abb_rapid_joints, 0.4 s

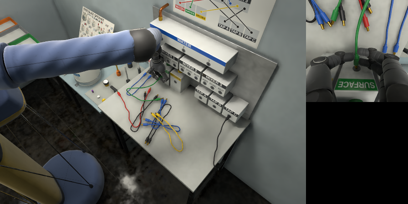R joints 85 25 -121 75 -53 -1 48, 886 -191 877, 10 1 -100, -7 100 0, 7, tips 0 -17 159, 15 9 161, -15 15 161. Torso joints 932. Base. Camera 254 -969 1961, 35 49 -80, 76 -64 -6
MoveAbsJ [84.8,24.9,-121.1,75.1,-52.8,-1.0,48.5], vmax, fine, tool0;
g_MoveTo 6.6;
Set_thumb [0.0,-17.1,158.7];
Set_index [15.2,9.2,161.1];
Set_middle [-15.2,14.6,160.7];
Set_torso [931.8];
Set_base [0.0,0.0,0.0];

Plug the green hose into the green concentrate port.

MoveAbsJ [84.7,24.8,-121.1,75.2,-52.8,-1.2,48.6], vmax, fine, tool0;
g_MoveTo 0.0;
Set_thumb [0.0,-9.3,155.2];
Set_index [15.2,3.2,158.1];
Set_middle [-15.2,8.6,157.7];
Set_base [-0.1,0.0,0.0];
